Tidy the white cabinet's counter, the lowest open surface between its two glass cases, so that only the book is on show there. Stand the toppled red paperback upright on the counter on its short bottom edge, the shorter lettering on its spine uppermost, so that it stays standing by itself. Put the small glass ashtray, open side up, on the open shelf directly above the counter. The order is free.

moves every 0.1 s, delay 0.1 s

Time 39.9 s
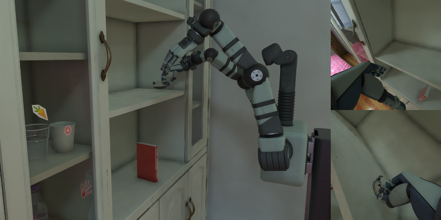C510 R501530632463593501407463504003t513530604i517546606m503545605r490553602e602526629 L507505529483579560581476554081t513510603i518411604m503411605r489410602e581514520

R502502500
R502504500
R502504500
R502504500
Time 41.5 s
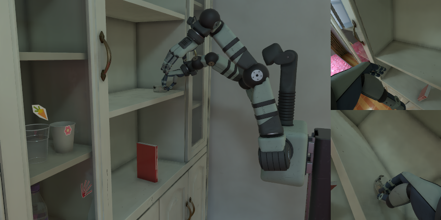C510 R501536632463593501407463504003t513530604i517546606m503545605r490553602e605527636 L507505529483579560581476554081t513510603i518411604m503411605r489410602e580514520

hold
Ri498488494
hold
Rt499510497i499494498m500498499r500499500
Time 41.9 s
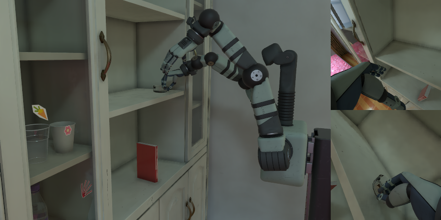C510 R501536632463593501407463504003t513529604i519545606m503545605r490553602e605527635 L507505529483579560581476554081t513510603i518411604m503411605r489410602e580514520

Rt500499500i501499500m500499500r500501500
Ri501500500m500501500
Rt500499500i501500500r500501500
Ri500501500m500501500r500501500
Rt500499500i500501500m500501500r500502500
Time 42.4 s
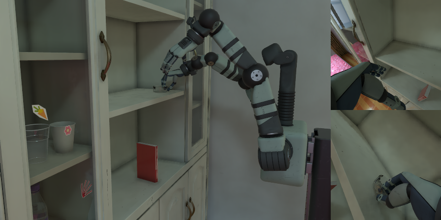C510 R501536632463593501407463504007t514527604i519547606m503547606r490555602e605527635 L507505529483579560581476554081t513510603i518411604m503411605r489410602e580514520

Rt500495500i500505500m500506500r500506500
Rt499490500i500512499m500510500r500509500
Rt499489500i499515498m500512500r500511500
Rt499489500i499513499m500512500r500511500
Rt500492500i499508500m500510500r500509500
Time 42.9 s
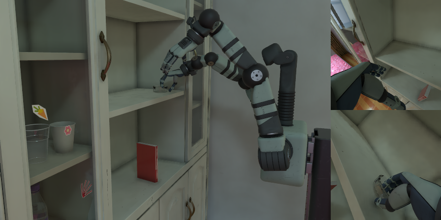C510 R501536632463593501407463504029t513517604i518560605m503558605r490565602e605527635 L507505529483579560581476554081t513510603i518411604m503411605r489410602e580514520

Rt500496500r500505500
Rt500499500r500501500
Rr500498500
hold
Rr500497500
R502498500r500497500
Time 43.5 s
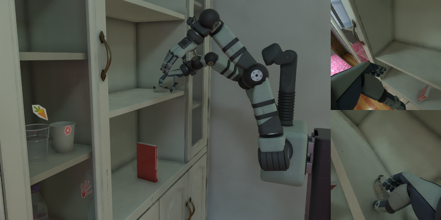C510 R501536632463593501407463504041t512512604i518565605m503566606r490570602e605527635 L507505529483579560581476554081t513510603i518411604m503411605r489410602e580514520

R502496500r500497500
R503491500t500501500
R504486499r500498500
R507482497
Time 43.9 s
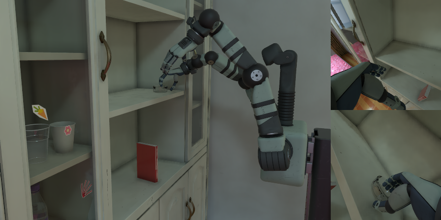C510 R501534632463593501407463504040t512513604i518565605m503566606r490567602e604527634 L507505529483579560581476554081t513510603i518411604m503411605r489410602e580514520

R511481495
R519482492
R528486489
R536489486
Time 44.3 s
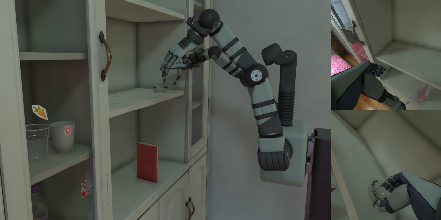C510 R506526630463593502407463504040t512513604i518565605m503566606r490566602e606524630 L507505529483579560581476554081t513510603i518411604m503411605r489410602e580514520

R541492484
R541494483
R537495484
R528496487
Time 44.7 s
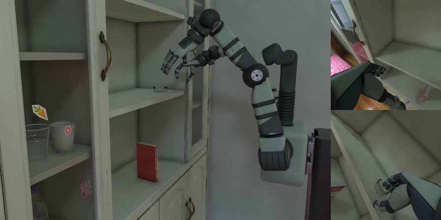C510 R522523623463593502407463504040t512513604i518565605m503566606r490566602e620520635 L508505529483579560581476554081t513510603i518411604m503411605r489410602e580514520

R519497491
R511498494
hold
hold
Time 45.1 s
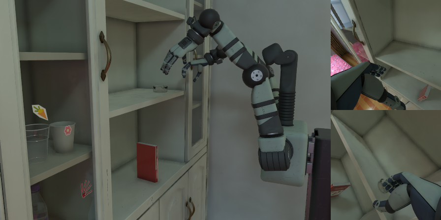C510 R529522620463593501407463504040t512513604i518565605m503566606r490566602e626519637 L507505529483579560581476554081t513510603i518411604m503411605r489410602e580514520

hold
hold
hold
hold
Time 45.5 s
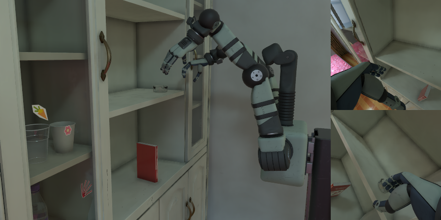C510 R529522620463593501407463504040t512513604i518565605m503566606r490566602e626519636 L507505529483579560581476554081t513510603i518411604m503411605r489410602e580514520

hold
hold
hold
hold
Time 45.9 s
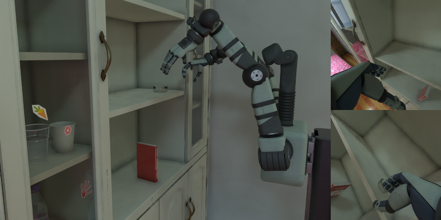C510 R529522620463593501407463504040t512513604i518565605m503566606r490566602e626519636 L507505529483579560581476554081t513510603i518411604m503411605r489410602e580514520

done
